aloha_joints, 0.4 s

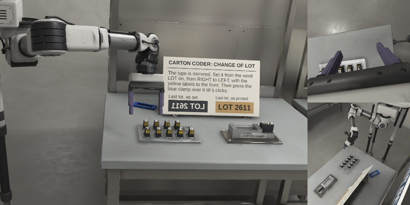R joints 79 108 -91 117 87 -99 -49, 632 -241 137, -6 -43 -90, -100 9 2, 86. Torso joints 616. Base. Camera 357 -1301 571, 26 90 -34, 97 -25 7
[1.386, 1.885, -1.592, 2.048, 1.524, -1.723, -0.850, 0.78, 0.616, 0.000, 0.000, 0.000]

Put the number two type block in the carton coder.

[1.382, 1.892, -1.591, 2.126, 1.428, -1.634, -1.051, 0.78, 0.616, 0.000, 0.000, 0.000]
